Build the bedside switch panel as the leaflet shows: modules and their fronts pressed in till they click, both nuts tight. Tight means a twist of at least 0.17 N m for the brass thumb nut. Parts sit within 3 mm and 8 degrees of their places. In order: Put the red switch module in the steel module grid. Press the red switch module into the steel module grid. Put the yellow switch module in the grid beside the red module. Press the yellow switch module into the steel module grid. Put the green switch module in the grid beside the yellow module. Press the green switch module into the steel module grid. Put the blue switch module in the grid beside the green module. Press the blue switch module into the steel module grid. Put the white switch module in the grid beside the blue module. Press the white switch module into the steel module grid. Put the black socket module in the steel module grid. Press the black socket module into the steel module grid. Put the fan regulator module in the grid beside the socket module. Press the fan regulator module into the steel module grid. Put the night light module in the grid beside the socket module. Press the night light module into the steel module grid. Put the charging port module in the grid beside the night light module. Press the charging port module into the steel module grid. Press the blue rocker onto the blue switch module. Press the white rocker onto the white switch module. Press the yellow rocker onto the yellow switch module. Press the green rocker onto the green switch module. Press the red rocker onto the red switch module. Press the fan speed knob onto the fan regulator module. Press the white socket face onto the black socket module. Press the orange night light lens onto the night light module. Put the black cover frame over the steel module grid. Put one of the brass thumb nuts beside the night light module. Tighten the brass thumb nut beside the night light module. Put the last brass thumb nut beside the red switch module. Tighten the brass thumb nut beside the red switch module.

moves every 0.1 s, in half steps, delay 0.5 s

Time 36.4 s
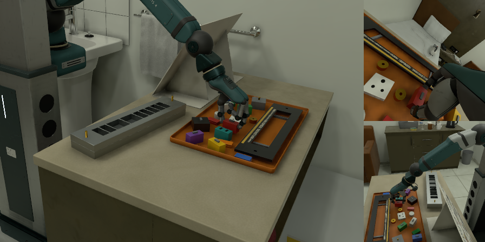C525 R546611482503600504582500442025t515518624i515572625m506544564e453515533

R447484512
R440490514499500502500
R435494514498500504500
R433498515
R431500514499502502500
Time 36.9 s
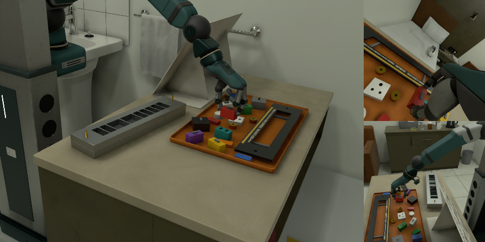C525 R542601483504600504581499442026t515518624i515572625m506545563e449509535

R431500514499502502500
R432500517
R433502519498500504500
R437504525
R445506533
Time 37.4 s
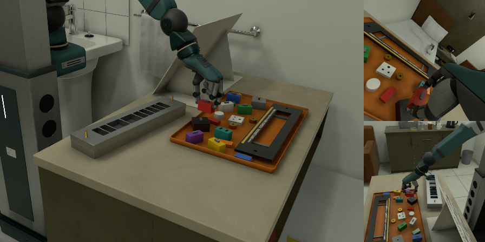C525 R525599487502600502581500441026t515518624i515572625m506545563e439498539

R455508540
R463510541
R470510539502498501500
R474508535
R479506530
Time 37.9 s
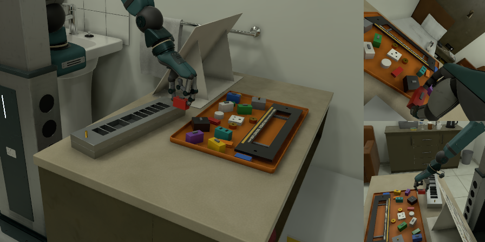C525 R508599492501600501580500440026t515518624i515572625m506545563e429489544

R484504523501500498500
R486504518
R491502511
R497500507
hold
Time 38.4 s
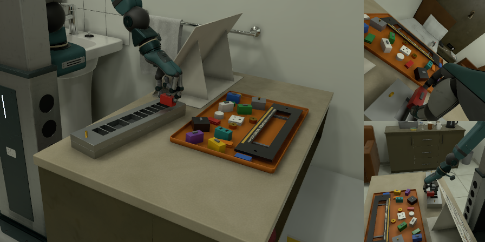C525 R499602502501600502581500441026t515518624i515572625m506545563e423485548

R499500502
hold
hold
R499500502
R495502502
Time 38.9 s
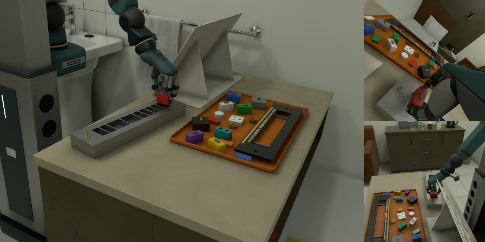C525 R496602505502600502581499441026t515518624i515572625m506545563e421484550

R492504503501502498500
R495504502
R499504502
hold
R500502500
R500504500
R500504500
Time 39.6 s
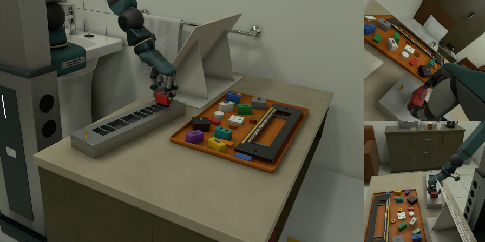C525 R495603506502600502581499441026t515518624i515572625m506545563e421484551

R500504500
hold
R498502499
R501504498
R500506500
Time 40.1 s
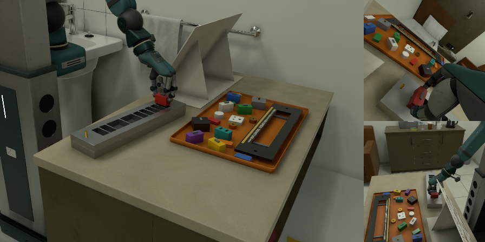C525 R495604506503600502580499441026t515518624i515572625m506545563e421484550

hold
R500500500
hold
hold
hold
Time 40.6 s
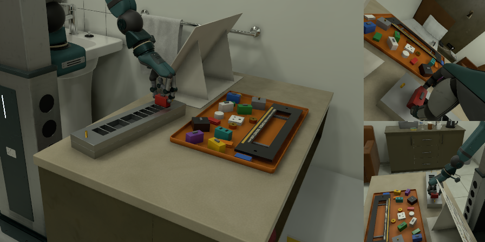C525 R495604506503600502580499441026t515518624i515572625m506545563e422484550

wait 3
R501498498498498499500
R502498496
R501500498
R500502500
hold
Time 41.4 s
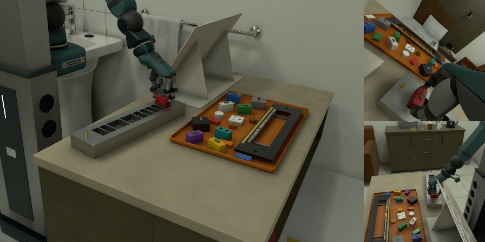C525 R495604506503600503580499441025t515518624i515572625m506545563e422484550

R500502500
hold
R502502501
R499504502
hold
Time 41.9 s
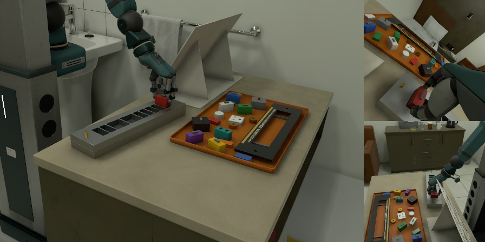C525 R495604506503600502581499441026t515518624i515572625m506545563e422484550

R500504500
R500506500
R500506500
hold
R500504500
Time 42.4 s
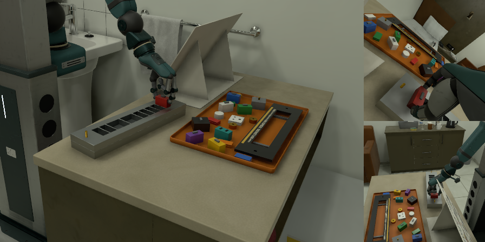C525 R496605506503600502581498441025t515518624i515572625m506545563e422484550

R500506500
R498506499
R498506499
R500506500
hold
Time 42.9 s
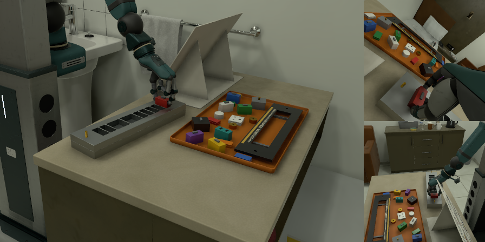C525 R496606506503600502581498441025t515518624i515572625m506545563e423485549

R500504500
R500504500t500520496
R500504500
R500504500
R500506500
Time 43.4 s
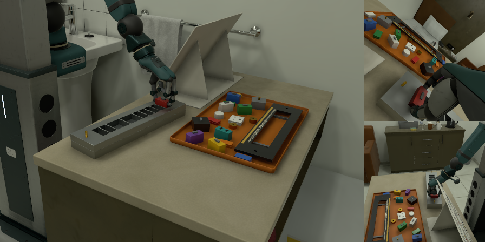C525 R496607506503600502581499441025t515518624i515572625m506545563e423485549

R500500500
hold
R500500500
hold
hold
hold
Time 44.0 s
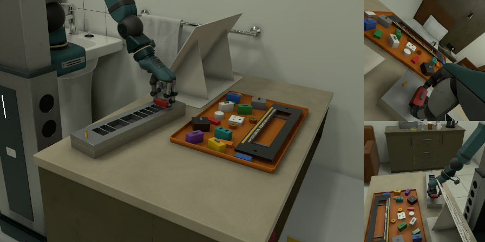C525 R496608506503600502581499441025t515518624i515572625m506545563e424486548

hold
R499502502
hold
R499504502
hold
R499506502
R499508502
R499510502
R500512500
hold
R500514500
hold
R498516499
R498518499
Rt502520496
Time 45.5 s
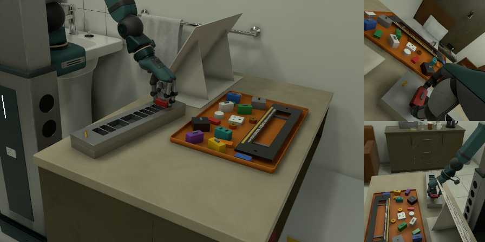C525 R496608506503600502581499441025t514518624i515572625m506545563e424486548

R501500498500500500500
R500500500
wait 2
R500502500
hold
Rt501516497i502484497
R497502501t501506499i501494499
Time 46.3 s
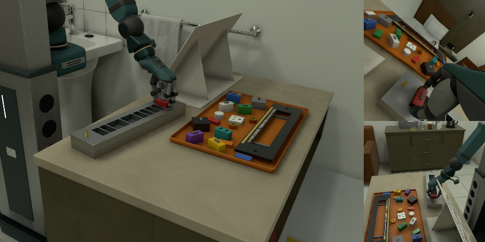C525 R496608506502600502581499441025t515518624i515572625m506545563e424486548

Rt500499500i500501500
Rt500497500i500502500
Rt500495500i500504500
Rt500493500i500506500m500499505
Ri500507500m500500506
Rt500495500i500506500m500500506
Ri500504500m500500506
R500498500m500499505
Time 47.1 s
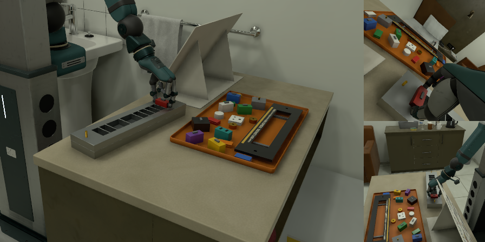C525 R495608506503600502581499441028t515517624i515574625m506545563e424485549

R500494500t500500501i500499500m500499504
R501488498t500506500i500495500m500500501
R503480499t501513499i501489499m500500498
R502480501t500502500i500497500m500500501
R499482502t500497500i500503500m500500501
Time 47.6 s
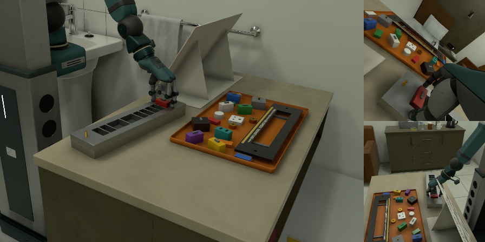C525 R495608506503600502581499441038t515511624i515583625m506544570e424486548

hold
hold
R500500500
hold
Rt500505500i500495500
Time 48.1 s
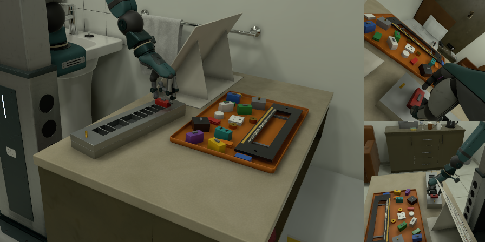C525 R496604506503600502581499441027t515518624i516576625m506543573e422484550

Rt500513500i500488500
Ri500488500
Rt500511500i500488500
Rt500504500i500495500
Rt501507498i501492498m500500499
Rt500502500i500497500m500500501
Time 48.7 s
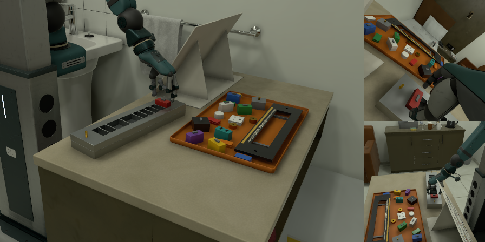C525 R495603506503600502581499441033t515514624i515580625m506543574e421484551

Rt500502500i500498500m500500501
Rt499501501
Rt501507498i501493498m500500499
Rt502518494i503482494m500500497
Rt500503500i500498500m500500499
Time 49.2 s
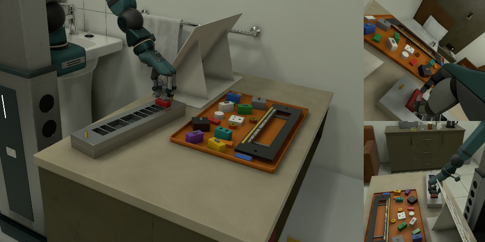C525 R495603506503600502581499441011t515528624i516564625m506543574e421484551

Rt500507499i500496499m500500498
Rt499492503i498509503m500500502
hold
hold
hold
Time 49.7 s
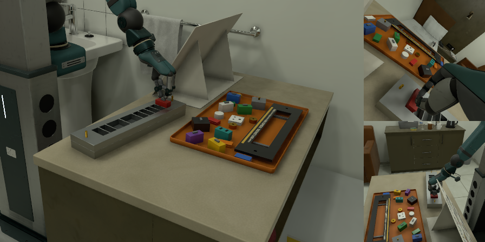C525 R495603506503600502581499441000t516540621i517552622m506543573e421484551

hold
R500502500
R500506500
R501506498
R501506498
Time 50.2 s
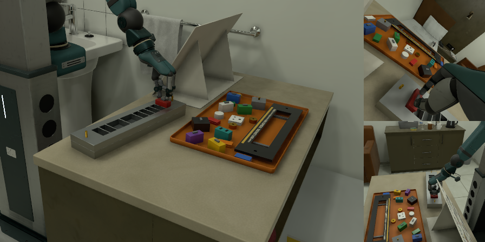C525 R495603506503600502581499441005t515532625i515561625m506543575e421484551

R501506498
R500508500
R500508500
R500510500i500502500
R500512500t499501499
hold
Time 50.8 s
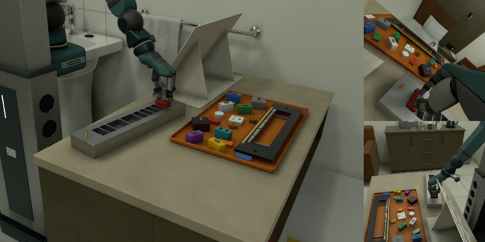C525 R496604506503600502581499441006t516531625i515561625m506543575e421484550

R500508500t499502499
R500508500t499501500i499502501
R500510500t500505499i500497499m500500499
R500510500t500510498i501492498m500500497
R500512500t501512497i502490497
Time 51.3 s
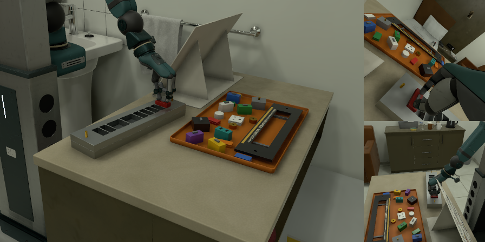C525 R496605506503600502581499441006t516531624i516561625m506543575e422484550

R501514498t501510497i501494498m500500497
R501514498t500504499i500499500m500500497
R501516498m500500497
R501518498m500500497
R500520500t500503500i499500500m500500497
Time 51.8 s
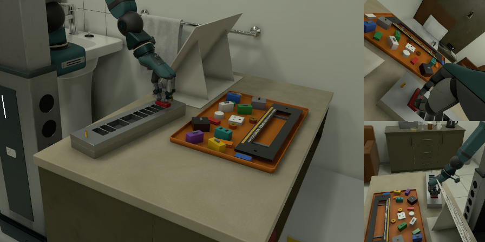C525 R495605506503600502581499441003t515533624i516558624m507544573e422485549

R498522499t500502500i500501500
R499524497t500501500i500502500
Rt500500501i500502501m500500501
R503502499t500499501m500500503
Rt500501500i500501500
Rt501502500i500499500m500500501
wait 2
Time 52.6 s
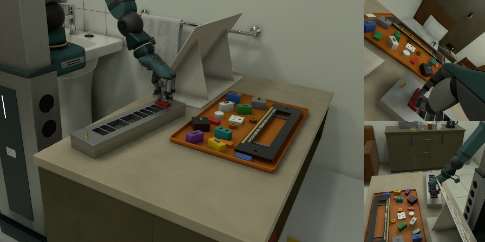C525 R495605506503600502581499441001t515535623i516558624m507544567e423485549

Ri500499500
R498504499
R498500499t500496500i499506500m500500501
R500496500t500483501i499518501m500500502
R501484498t500475501i499525501m500499504
R502474496t500479500i500520500
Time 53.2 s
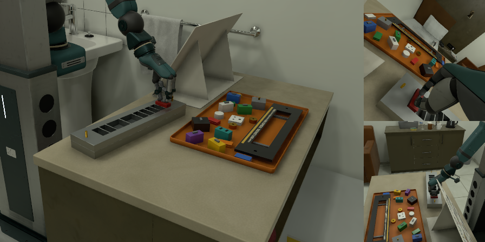C525 R496605506503600502581499441002t515534624i516558625m507544569e422485549

R508474486500502500500m499500503
R518480473501504498500
R525490461501506498500
R530498454503506499500
R535504449503508499500
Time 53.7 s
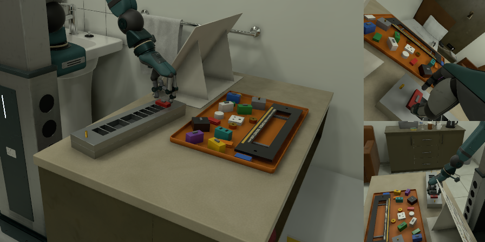C525 R496603506503600502581499441030t515516625i515579626m507543572e421484550

R537504448503508499500
R541502444502508496500
R545502441502510496500
R545504441502510496500
R544506443503510497500
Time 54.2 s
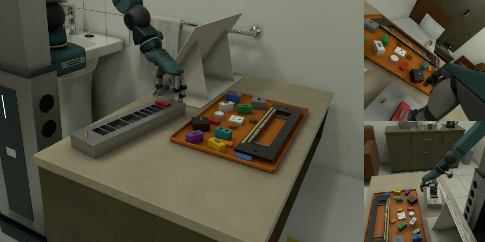C525 R501600498503600503578499438041t515509625i515585625m506543574e423485548

R540504441502510496500
R542504437502510496500
R541504439502510496500
R540504441502508496500
R535506443502508496500
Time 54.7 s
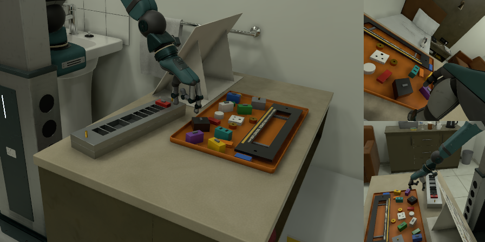C525 R514601482506600506572500431041t515509625i515585625m506543574e431493540

R531508448502508496500
R526510455502506496500
R523510462500506496500
R517510470
R512508477501504498500
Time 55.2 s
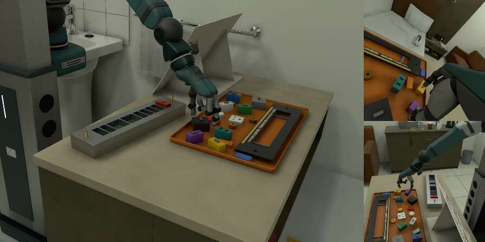C525 R525602467509599508566500425041t515509625i515585625m506543574e439503531

R508506482
R505504489
R504500495
hold
R500500500
